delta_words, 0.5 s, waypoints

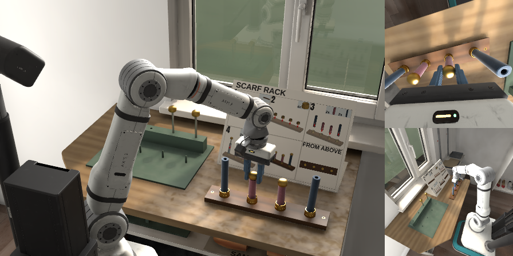R 174 926 1277, 0 100 -1, -86 0 52, 29. Base. Camera 1038, -1 51 86, 100 1 0

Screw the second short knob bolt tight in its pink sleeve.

R right 0 cw 22 close 5 B500500500
